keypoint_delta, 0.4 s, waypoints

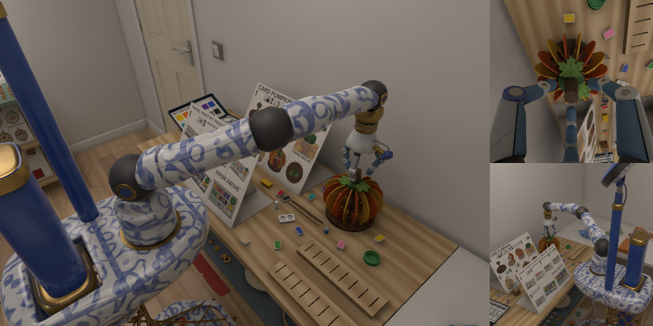R 300 634 770, 0 100 0, -100 0 7, 56, tips 0 -34 147, 32 18 147, -31 18 147. Base. Camera 821, -4 60 80, 100 6 0

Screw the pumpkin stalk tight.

R500500500486500501514500499t500508500i493496500m506497500 B500500500
